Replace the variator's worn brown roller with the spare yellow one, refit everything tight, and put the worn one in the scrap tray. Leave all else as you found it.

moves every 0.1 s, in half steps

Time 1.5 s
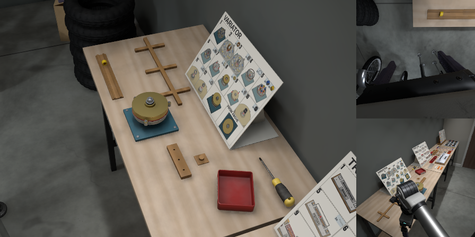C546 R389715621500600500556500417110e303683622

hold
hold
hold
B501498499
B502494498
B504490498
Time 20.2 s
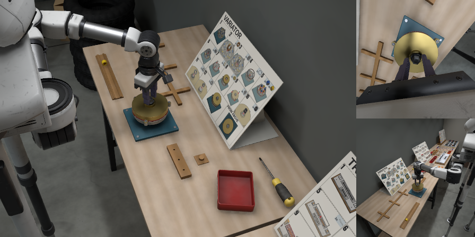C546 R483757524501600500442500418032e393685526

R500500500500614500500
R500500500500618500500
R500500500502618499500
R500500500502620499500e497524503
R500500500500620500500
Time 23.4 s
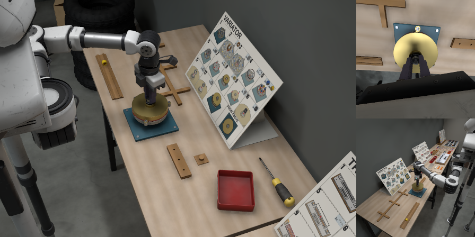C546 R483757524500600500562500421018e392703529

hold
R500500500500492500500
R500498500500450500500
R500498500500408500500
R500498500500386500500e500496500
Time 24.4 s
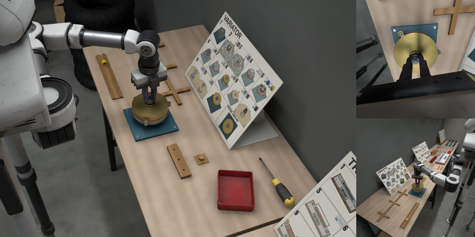C546 R482757524500600500580501559018e392700529

R503498497500380500500
R504498499500380500500
R504498499500382500500
R504498499500382500500e503494500
R504498499500382500500
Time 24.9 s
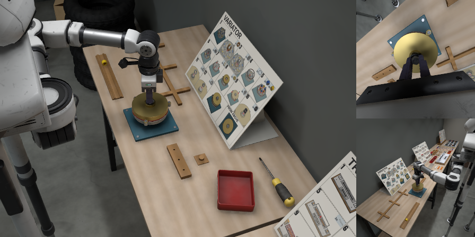C546 R482756524500600499484501599018e392696528

R506498500500380500500
R506498500502380499500
R504500502502382499500
R504498502502382499500
R504498502502380499500
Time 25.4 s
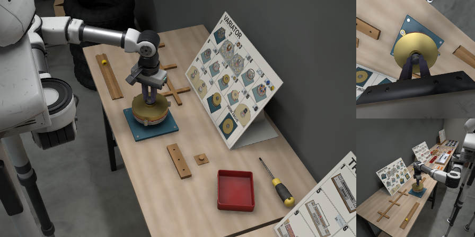C546 R482756524500600499405500532018e392692528

R504498502502380499500
R503498500502380499500e503484497
R501500502502382499500
R501500502500382500500
R500500503501380502500
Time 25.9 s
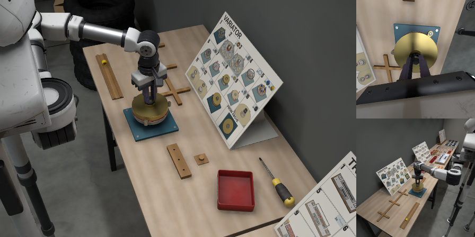C546 R482756524501600500428501431018e392687527

R500500503501388502500
R498500501500430500500
R498500501500474500500
hold
hold
R498500501501500502514
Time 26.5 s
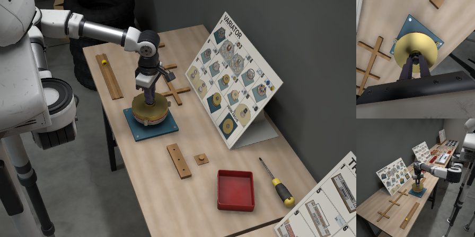C546 R483756524501600500463501407018e393683526

hold
hold
hold
R502500499500508500500
R502500499500548500500
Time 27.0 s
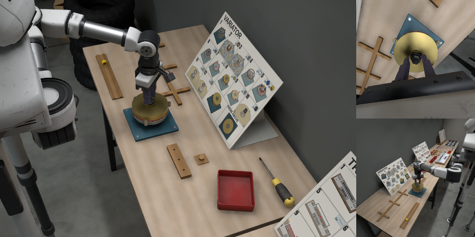C546 R482756524500600501458501409032e393683526

R502500499500592500500e497528505
R500500500500614500500
R500500500500620500500
R500500500500620500500
R500500500500618500500
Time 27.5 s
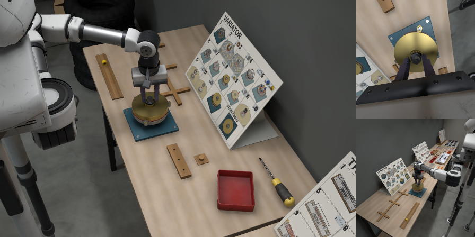C546 R482756524501600500402501480032e392689527

R500500500500618500500
R500498500500620500500
R500498500500620500500
R500500500500618500500e500522503
R500502500500618500500
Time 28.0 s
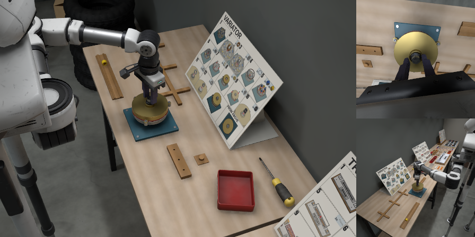C546 R482756524500600499446501584032e392694528

R500500500500620500500
R500500500500620500500
R500500500500618500500
R500500500500618500500
R500500500500620500500
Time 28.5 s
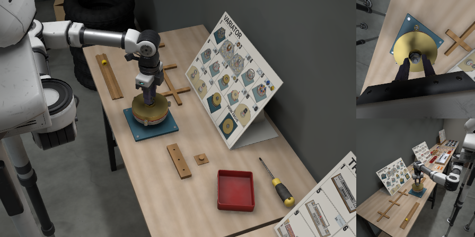C546 R482756524500600499550501587032e392698528

R500500500500620500500
R499500498500618500500e501516502
R497500500500618500500
R498500501500620500500
R500500500500620500500
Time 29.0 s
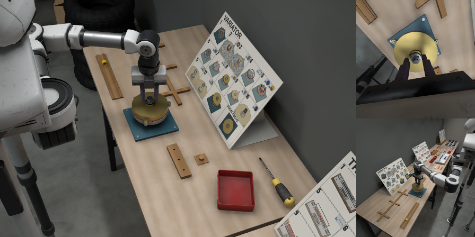C546 R482756524500600500600500496032e392701529

R502500499500618500500
R500500500500618500500
R501502502500612500500
R500502500500570500500e501512504
R500502500501526502500
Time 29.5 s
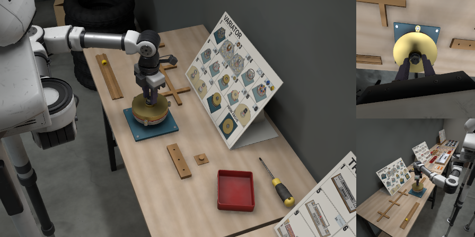C546 R483756524500600500563500422032e392703529

hold
R498500501500500500500
hold
hold
R502500499500500500468
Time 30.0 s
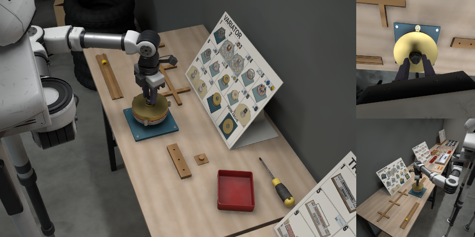C546 R482756524499600500562501422032e392704529

hold
R500500500
hold
hold
hold
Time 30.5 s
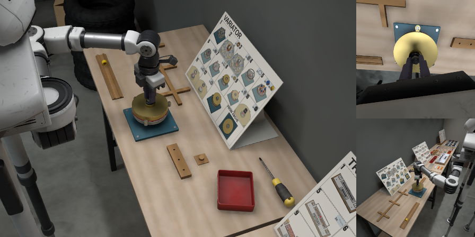C546 R482756524499600500562501422018e392704529

R500500500500492500500
R500498500500452500500
R502498499500408500500
R502498499500386500500
R500498500500382500500
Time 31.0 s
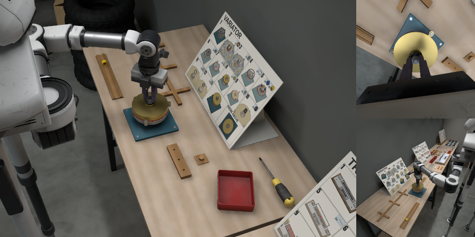C546 R482756524499600500597501476018e392702529

R500498500500380500500
R500498500500380500500e499492498
R500498500500380500500
R500498500500382500500
R500498500500382500500
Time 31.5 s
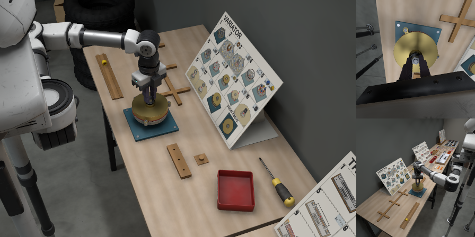C546 R482756524500600499566501575018e392699528

R500498500500380500500e502488499
R500498500500380500500
R500498500500382500500
R500498500500382500500e502486499
R501498502500380500500
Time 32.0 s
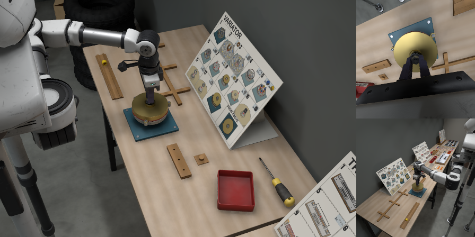C546 R482756524500600499464501593018e392695528

R501498502500380500500
R501498502500380500500
R503498500500382500500e502486499
R502498499500382500500
R502498499500380500500
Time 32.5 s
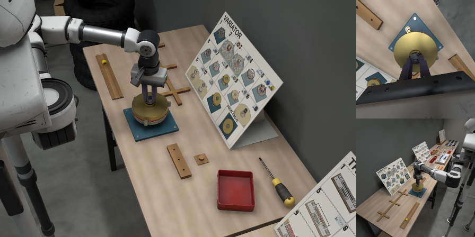C546 R482756524501600500402501521018e392691527

R502498499500380500500
R501498502500382500500
R501498502500382500500e503482497
R501498502500380500500
R501498502500388500500
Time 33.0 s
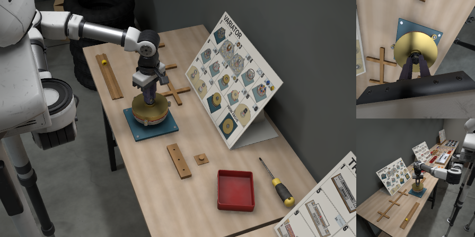C546 R482756524500600500445501417018e393685526

R501498502500430500500
R501498502500474500500
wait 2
R501498502500500500515
R501498502500500500514
hold
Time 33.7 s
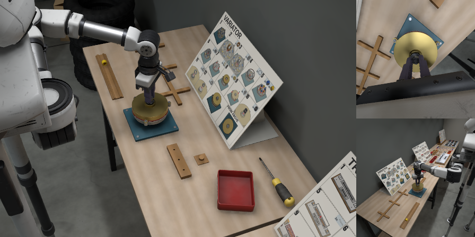C546 R482756524500600501464500407018e393683526

hold
hold
hold
R500500500500508500500
R500500500500550500500
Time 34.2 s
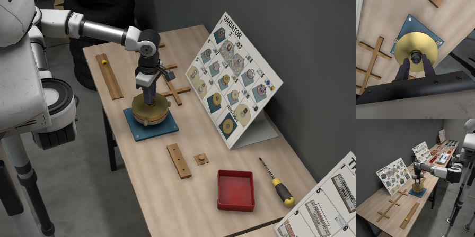C546 R483756524500600501458501409032e393683526

R502500499500594500500
R502500499500614500500e495530507
R502500499500618500500
R500500500500618500500
R500500500500620500500
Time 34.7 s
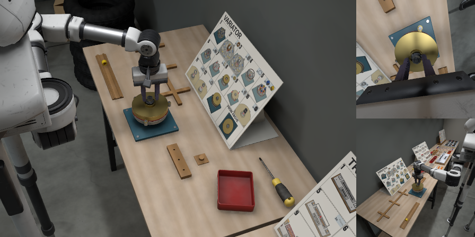C546 R483756524501600500400501491032e393689527

R497500500500620500500
R499500498500618500500
R499500498500618500500
R500502500500620500500e500522503
R500502500500620500500
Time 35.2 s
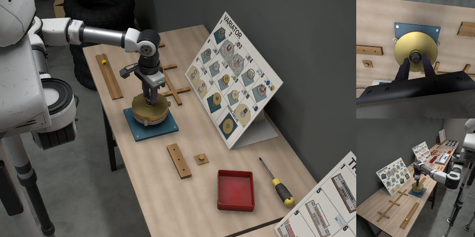C546 R482756524500600499446501584032e392694528

R500500500500618500500
R500500500500618500500
R500500500500620500500
R500500500500620500500
R500500500500618500500e501518502
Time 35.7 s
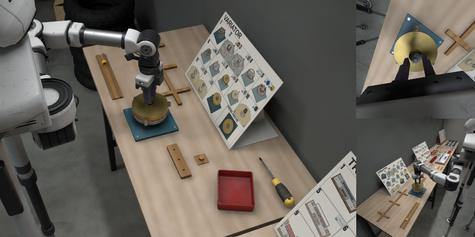C546 R482756524500600500550500587032e392697528

R500500500500618500500
R500500500500618500500
R500500500500620500500
R498500501500620500500
R498500501500618500500
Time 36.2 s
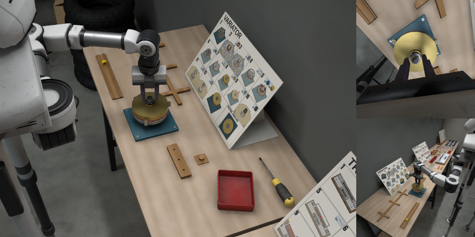C546 R482756524500600500600500496032e392701529

R500500500500618500500
R500500500501620502500
R500500500501612502500
R500500500500570500500
R500500500500526500500
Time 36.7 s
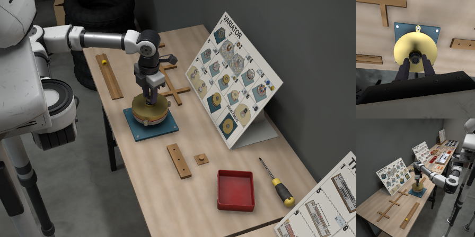C546 R482756524500600501562501422032e392703529

hold
hold
R500500500500500500468
hold
hold
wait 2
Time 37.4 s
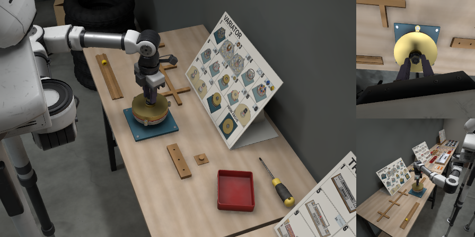C546 R482756524500600501562501421021e392703529

hold
R500500500500492500500
R500500500500452500500
R503500500500410500500e501500502
R502500499500390500500
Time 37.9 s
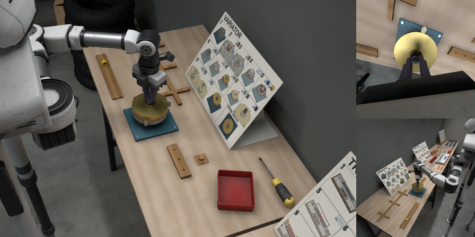C546 R482756524499600501584501446018e392703529

R500500500500386500500
R500500500499386498500
R500500500500386500500
R500500500500386500500
R501498502500384500500
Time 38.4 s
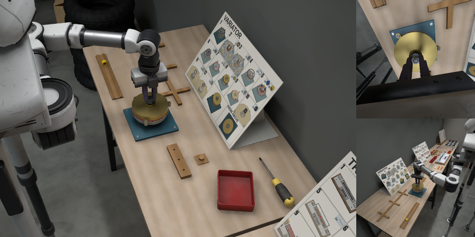C546 R482756524499600500593501536018e392700529

R501498502500384500500
R501498502502384499500e499492498
R501498502500386500500
R500498500500386500500
R500500500502384499500
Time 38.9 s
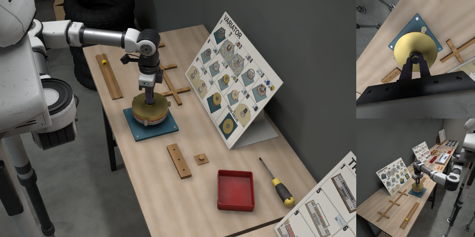C546 R482756524500600499515501599018e392697528

R500500500502384499500
R500500500500386500500
R500500500500386500500e502488499
R500500500500386500500
R502500499500386500500
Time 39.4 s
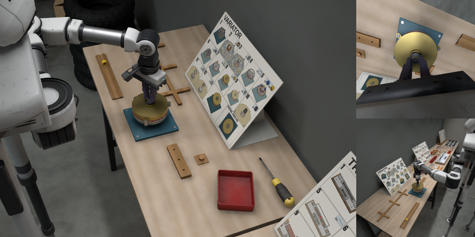C546 R482755524501600500415501553018e392693528

R502500499500384500500
R502500499500384500500
R500500500500386500500e503486497
R501500502500386500500
R501500502500384500500
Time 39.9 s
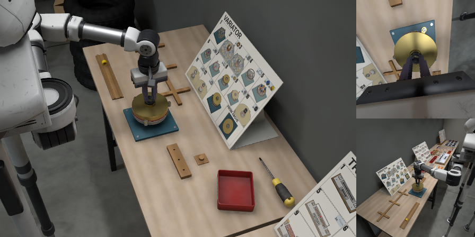C546 R482755524501600500412501453018e392688527

R500500500500392500500
R502498499500432500500
R502494499
R502492499500496500500
R502494499
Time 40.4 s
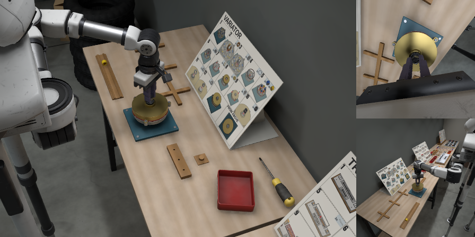C546 R482755524500600501447501415018e393683526

R500496500
hold
hold
hold
R503486500500502500500
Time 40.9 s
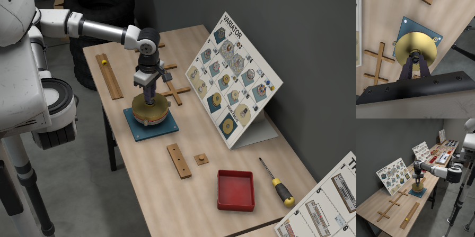C546 R482754524500600501447501415018e393683526

R510474499500504500500
R532474494500510500500
R555486487500520500500
R578504480500530500500
R595522476500536500500
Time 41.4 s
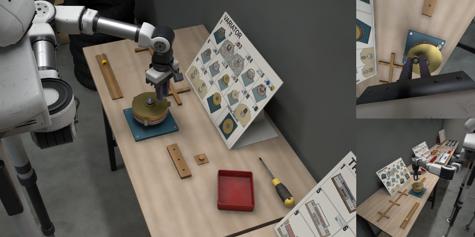C546 R496751521500600501433500426018e404682529

R601544476500540500500
R597560477500542500500e603550522
R584572480500540497500e591554514
R569576485500534497500e575548507
R547572491502522499500e551542504
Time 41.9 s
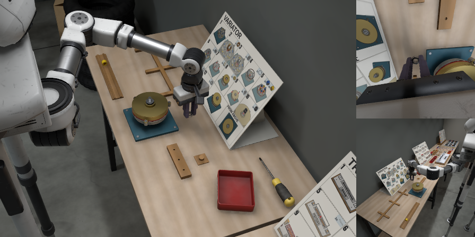C546 R518768516500600500412500453018e429693534

R527562495502512499500
R513546499
R503530500
R500514500
hold
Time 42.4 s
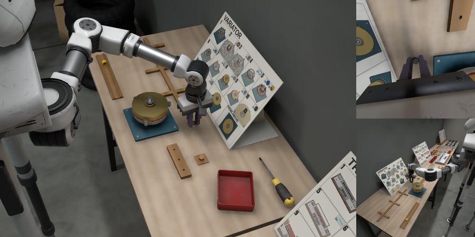C546 R520777515501600501410501455018e434699534

hold
R499510498
R500518497
R502522499498500501500
R500522500
R500518500
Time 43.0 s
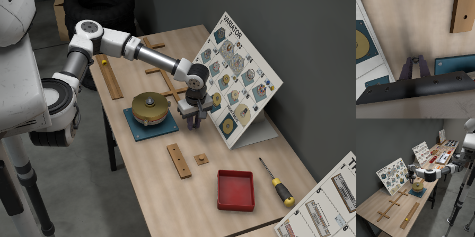C546 R521780515500600500411500455018e435701534

R500510500
hold
R500502500
hold
hold
R500500500500500500524
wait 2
